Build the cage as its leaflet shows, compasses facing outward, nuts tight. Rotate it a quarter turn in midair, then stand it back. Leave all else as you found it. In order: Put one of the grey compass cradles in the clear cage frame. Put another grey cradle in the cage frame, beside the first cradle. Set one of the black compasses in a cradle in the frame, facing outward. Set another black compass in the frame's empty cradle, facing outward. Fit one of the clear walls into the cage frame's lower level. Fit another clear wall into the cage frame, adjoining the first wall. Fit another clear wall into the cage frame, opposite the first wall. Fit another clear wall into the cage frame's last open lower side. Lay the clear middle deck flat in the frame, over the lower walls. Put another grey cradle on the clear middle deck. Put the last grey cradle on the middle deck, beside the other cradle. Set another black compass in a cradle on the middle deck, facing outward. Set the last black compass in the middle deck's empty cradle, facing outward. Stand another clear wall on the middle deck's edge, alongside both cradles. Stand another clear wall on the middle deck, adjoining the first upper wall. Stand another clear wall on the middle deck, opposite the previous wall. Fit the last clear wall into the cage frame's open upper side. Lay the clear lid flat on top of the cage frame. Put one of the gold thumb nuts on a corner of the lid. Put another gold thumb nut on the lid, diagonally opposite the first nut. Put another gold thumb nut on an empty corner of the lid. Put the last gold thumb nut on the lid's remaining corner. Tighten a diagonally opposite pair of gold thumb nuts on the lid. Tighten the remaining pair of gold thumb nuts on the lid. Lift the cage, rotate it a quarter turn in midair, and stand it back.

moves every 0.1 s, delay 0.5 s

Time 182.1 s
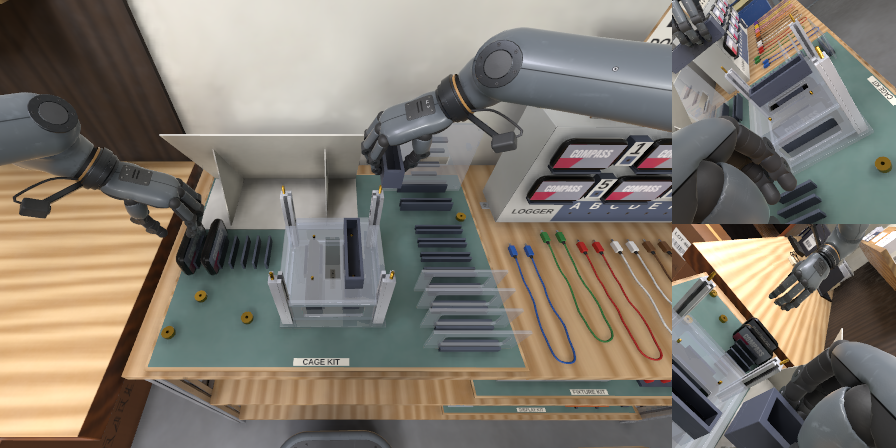C551 R523588353491597522400491498029t517520623i525566625m506566624r486566621e611529282 L427607337500600500401500483033t516478624i526428625m506429625r485428621e376526259 E499552

R472509478
R481506484
R487504489
R489504490
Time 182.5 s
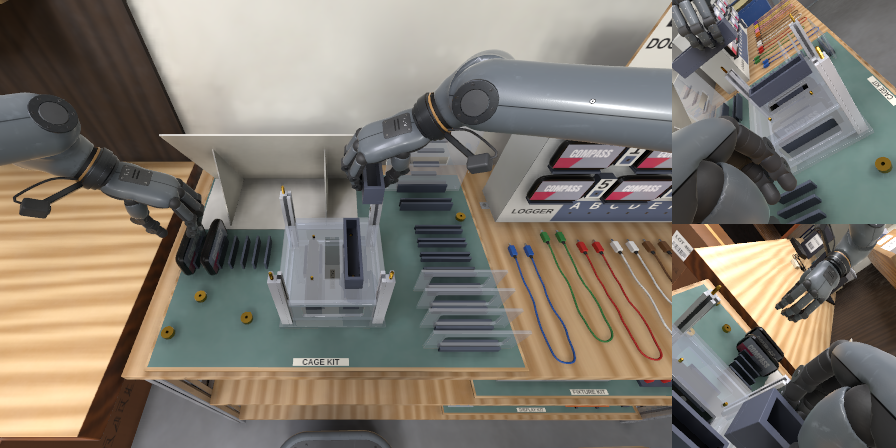C551 R513592346491597521400491497029t517521624i525566625m506566625r486566621e609530285 L427607337500600500401500483033t516478624i526428625m506429625r485428621e376526259 E499552

R485508487500500501500
R480513484
R477524482
R479534484
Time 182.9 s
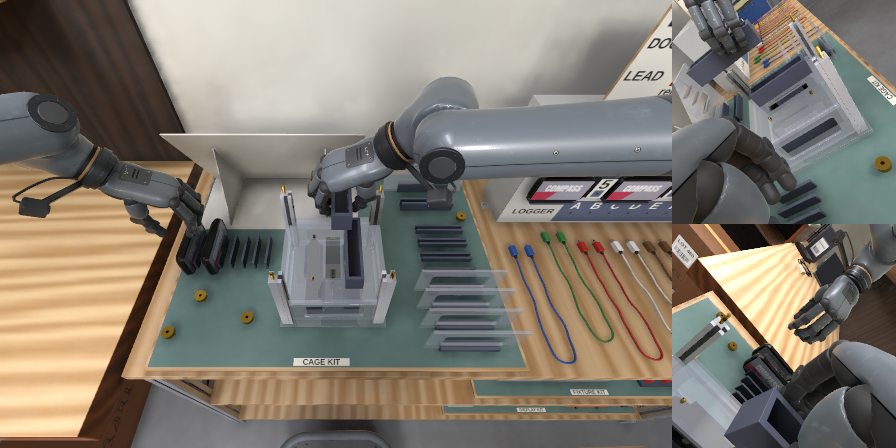C551 R501596336491597521400492497029t517521624i525566625m506566625r486566621e606528289 L427607337500600500401500483033t516478624i526428625m506429625r485428621e376526259 E499552

R487540490
R495542496
R499535498
R501525499
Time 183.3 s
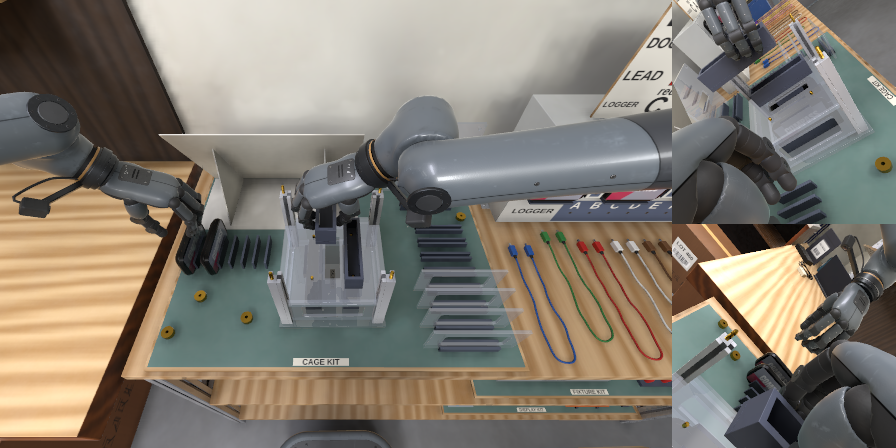C551 R494599331491597521400491497029t517521624i525566625m506566625r486566621e603531293 L427607337500600500401500483033t516478624i526428625m506429625r485428621e376526259 E499552

R501513500
hold
hold
hold
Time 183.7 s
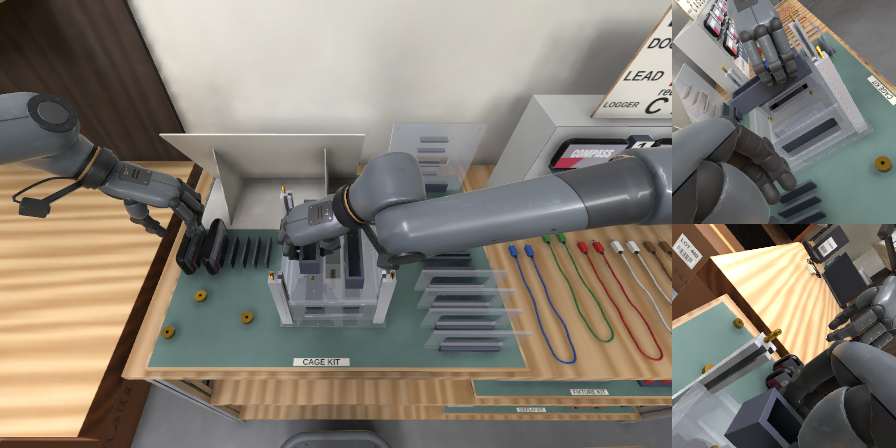C551 R488616326491597521400491497029t517521624i525566625m506566625r486566621e599544298 L427607337500600500401500483033t516478624i526428625m506429625r485428621e376526259 E499552

hold
hold
hold
R500499500
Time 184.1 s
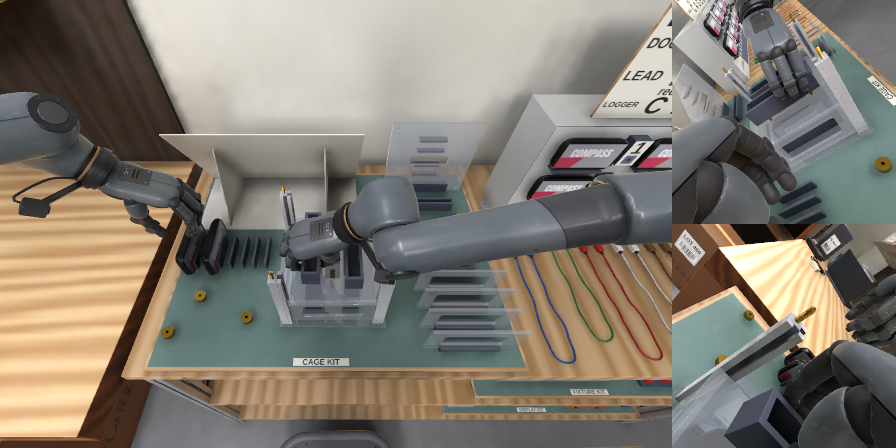C551 R488623326490597521400491497029t517521624i525566625m506566625r486566621e598550298 L427607337500600500401500483033t516478624i526428625m506429625r485428621e376526259 E499552

hold
hold
R501502499501500498500
R501504498501499497500
R500504498
R500501499
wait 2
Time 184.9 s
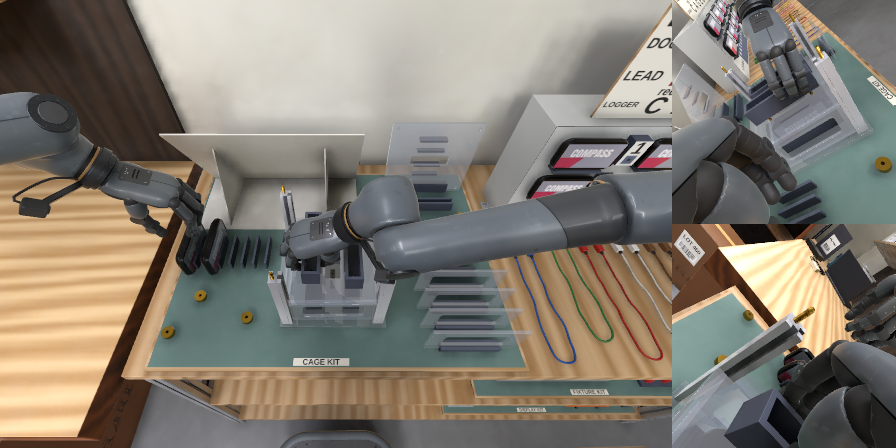C551 R488623326491597522400491497029t517521624i525566625m506566625r486566621e599550298 L427607337500600500401500483033t516478624i526428625m506429625r485428621e376526259 E499552

R500503500
R500506500499499500500e497500502
R500507499e497500502
R500506500e498503501
R501505500e500502500
